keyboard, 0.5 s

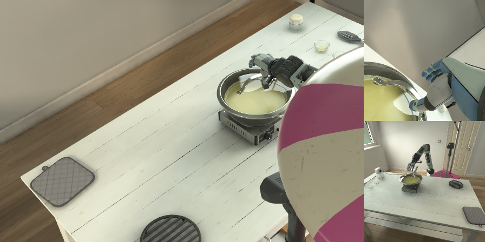R 167 1225 1528, -16 88 44, -48 -46 74, 54, tips 12 6 105, 18 73 106, 3 73 105, -11 73 102, -23 76 91. Camera 1486, -6 69 73, 100 8 0

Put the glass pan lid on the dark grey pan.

> d10 r81 s22 z27 thumb 0 -11 -1 index 0 11 -1 middle 0 11 0 ring 0 11 0 little 0 8 -3
